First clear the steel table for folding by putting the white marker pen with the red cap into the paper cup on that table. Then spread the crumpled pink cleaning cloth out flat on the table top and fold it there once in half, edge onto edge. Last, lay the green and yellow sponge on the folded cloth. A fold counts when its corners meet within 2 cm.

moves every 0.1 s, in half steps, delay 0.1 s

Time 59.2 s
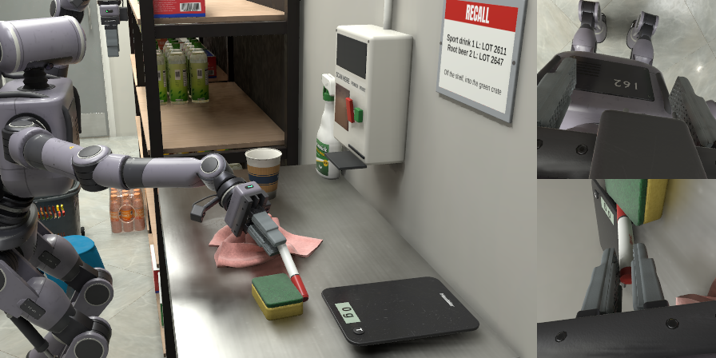C520 R501626504557543429473591533016e402609563 L391564682501600500522499402094e345538730

R455500503
R448500502
R441500501500496500500
R439500500500488500500
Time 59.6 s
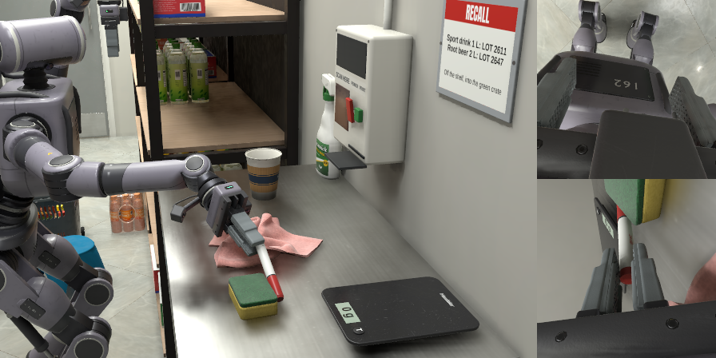C520 R492627504556542428474591533016e392611555 L391564682501600500522499402094e345538730

R440498498501480501500
R443498498501476501500
R453498496501476501500
R466494496503476503500
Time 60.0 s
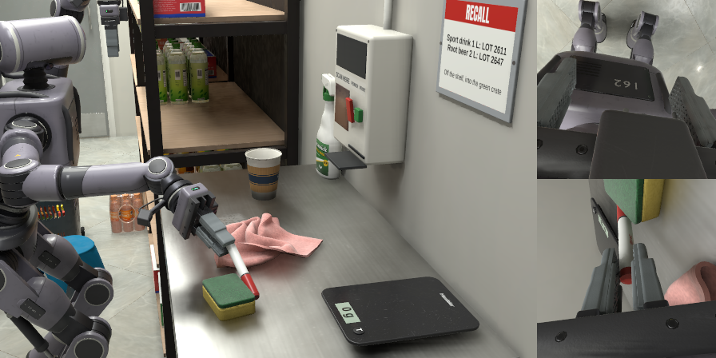C520 R478627504566542438469591529016e373609544 L391564682501600500522499402094e345538730

R488474505506482508500
R507458514508490512500
R509470514506496508500
R504490504503498503500
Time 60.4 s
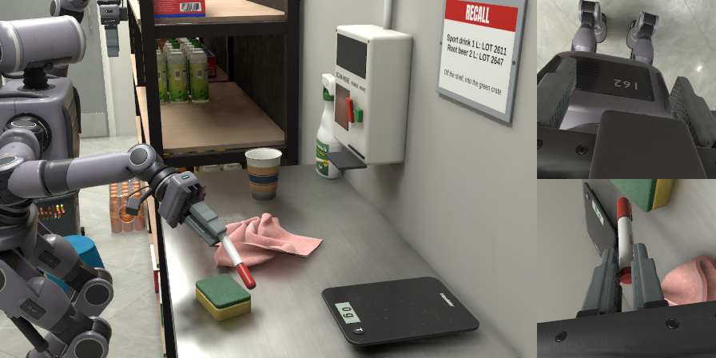C520 R477621506570549448461587529016e367607542 L391564682501600500522499402094e345538730

R500498497
hold
hold
R500492500e500490500 L500490500e497490497
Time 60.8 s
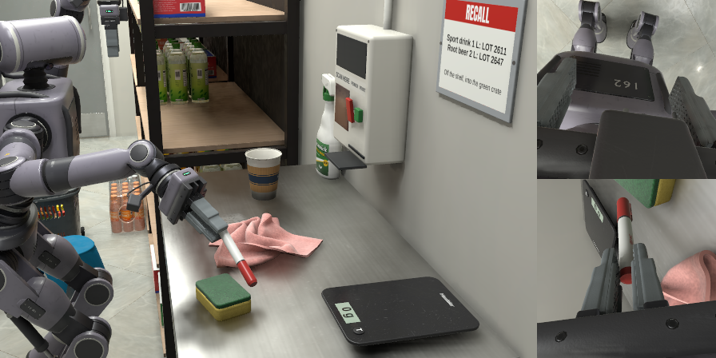C520 R477620506570550448460587530016e368607542 L391564682501600500522500402094e345538730

R500476500e500476500 L500476500e497474497
R500460500e500464500 L500462500e500464500
R500452500e501458501 L500452500e503460497
R500450500e501458501 L500450500e503460497
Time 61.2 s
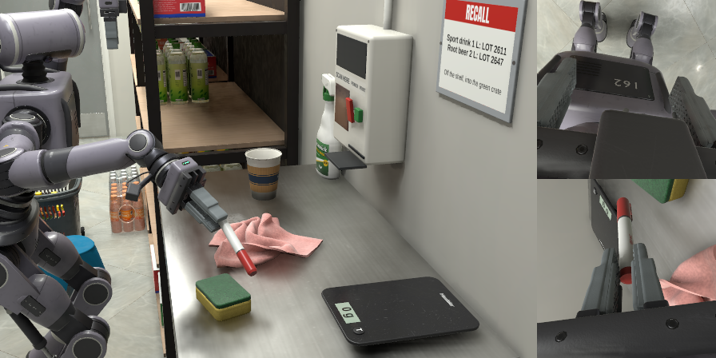C520 R477614506570550448460587530016e368603542 L391557682501600500522499402094e345534729

R500456500e500460500 L500456500e501460499
R500460500e500460500 L500460500e500460500
R500460500e500460500 L500460500e500460500
R500462500e500460500 L500462500e500460500
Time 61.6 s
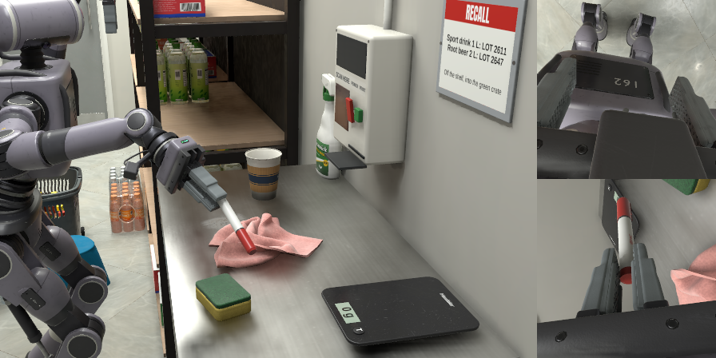C520 R477604506570550448460587530016e369593542 L391547682501600500522499402094e345525729

R500468500e499460499 L500468500e497460503
R500480500e497466500 L500480500e496464507
hold
R500500500
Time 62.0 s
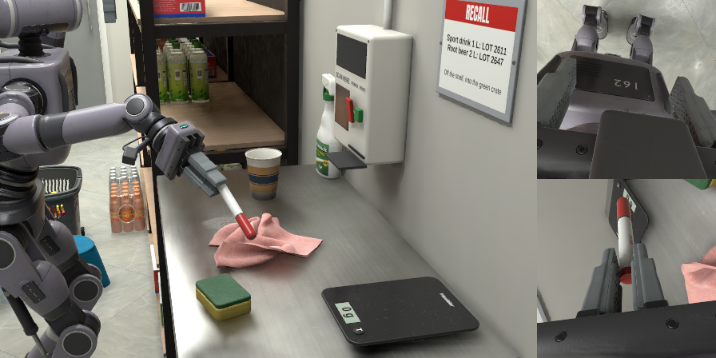C520 R477598506570550448460587530016e368585542 L391541682501600500522500402094e345516729

hold
hold
hold
R506492548502490510500
R509486596503478518500
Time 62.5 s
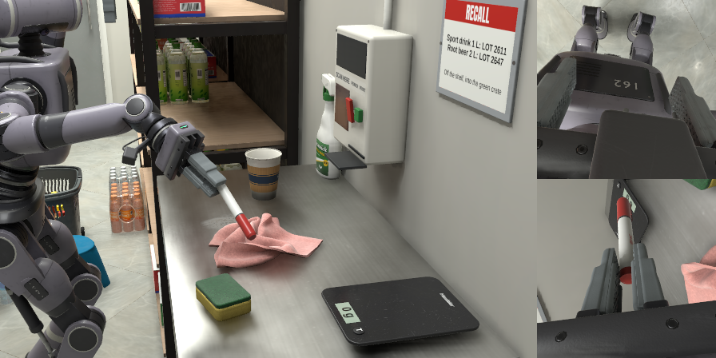C520 R477598506570550448460587530016e368585542 L391541682501600500522499402094e345516730

R510484613501474523500
R510484610501474523500
R510486610503476524500
R508486611503476524500
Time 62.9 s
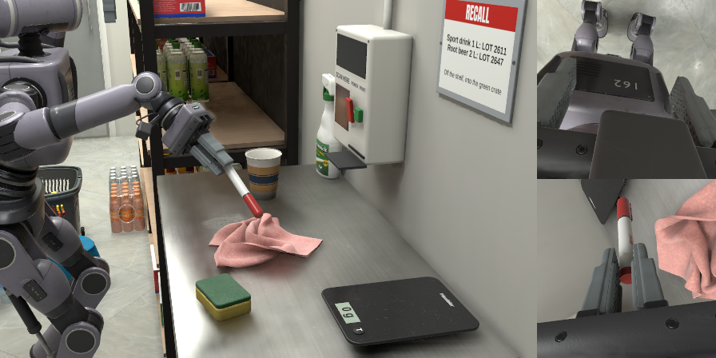C520 R479595529569561462442579522016e373584544 L391541682501600500522500402094e345516730

R510484613501474523500
R510484610503474521500
R507486610504474522500e556486533
R505486609503476524500e555480538
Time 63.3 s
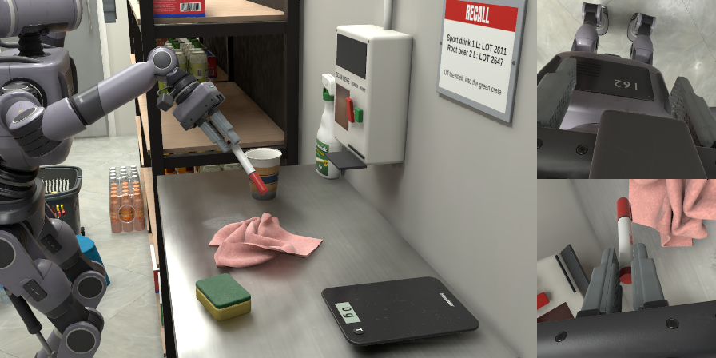C520 R480592553563573476426567510016e384583549 L391541682501600500522500402094e345516730

R507484610501476523500
R507484610503474521500
R505484609504474522500
R507484607501476523500
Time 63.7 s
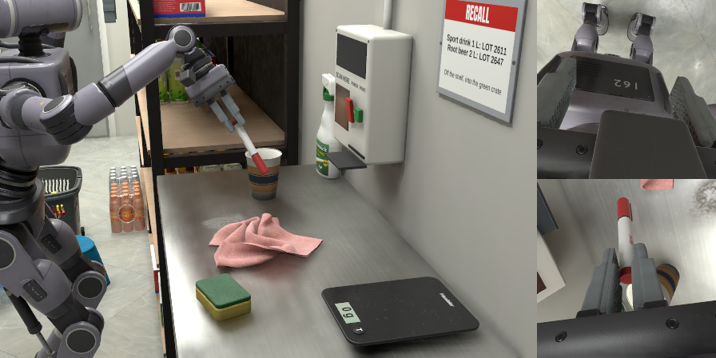C520 R482588581551585490414551493016e399578562 L391541682501600500522500402094e345516729

R505484609501476523500
R505484609503476521500
R504484607503476521500
R503486599503476521500
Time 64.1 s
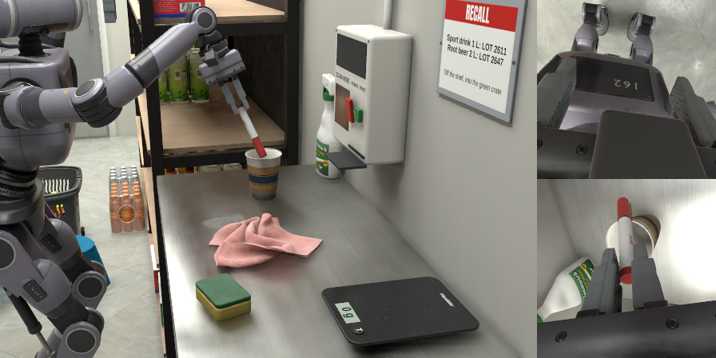C520 R483584602539592499410538479016e408573574 L391541682501600500522500402094e345516729

R502490561502486513500
R501496520500496503500
hold
R500500497
